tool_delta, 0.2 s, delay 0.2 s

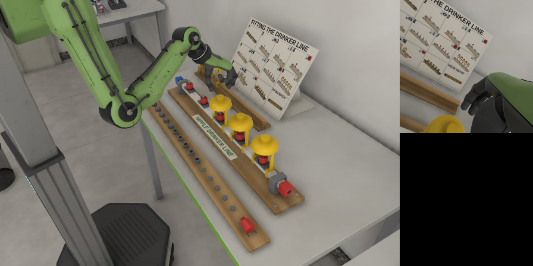R 31 567 943, 0 100 0, 95 0 32, 44, tips 15 17 124, 24 77 125, 7 76 125, -10 40 66. Base. Camera 786, -4 63 77, 100 7 0

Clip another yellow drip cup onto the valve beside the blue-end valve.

R501500500500500500499t500500500i500501500m500500500r500500500 B500500543
